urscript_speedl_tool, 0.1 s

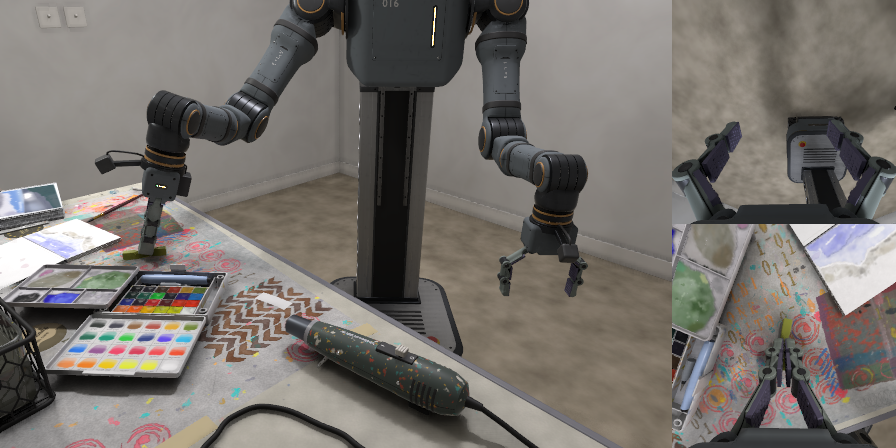R -329 374 749, -30 95 -11, -34 -1 94, 1. L 366 479 751, 0 100 0, -100 0 3, 106. Camera 1140, 0 41 91, 100 0 0

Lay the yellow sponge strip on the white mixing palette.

speedl(in_tool([0.002, -0.048, 0.003, 0.00, 0.00, 0.00]), a=5) # right
rq_move(255) # right
speedl(in_tool([0.000, 0.000, 0.000, 0.00, 0.00, 0.00]), a=5) # left
rq_move(0) # left
